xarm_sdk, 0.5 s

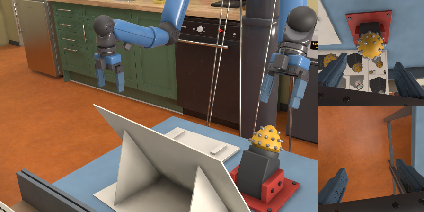R 544 -261 929, 0 0 -100, 0 100 0, 94. L 523 389 1012, 50 0 -87, 22 97 13, 89. Camera 1465 814 1449, -68 -62 -40, -65 75 -6
right.set_servo_cartesian([543.5, -260.8, 929.1, -180.0, -0.1, 180.0])
right.set_gripper_position(850)
left.set_servo_cartesian([523.3, 388.7, 1011.9, 171.4, 29.0, 162.8])
left.set_gripper_position(806)

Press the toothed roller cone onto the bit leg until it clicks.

right.set_servo_cartesian([542.9, -261.2, 929.2, -180.0, 0.0, 180.0])
left.set_servo_cartesian([517.3, 388.7, 1022.1, 171.4, 28.9, 162.8])
left.set_gripper_position(850)
